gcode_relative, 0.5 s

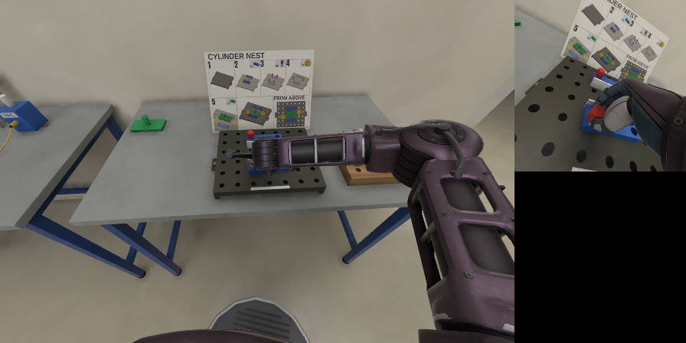R 522 109 85, 10 25 -96, 99 4 12, 17, tips 12 22 104, 19 52 105, 5 52 105, -9 36 47, -18 35 43. Base. Camera 127 14 518, 63 13 -76, 20 -98 0

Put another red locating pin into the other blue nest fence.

G91 G1 X0.1 Y-0.1 Z-5.9 A0.0 B0.0 C0.0 S2.5
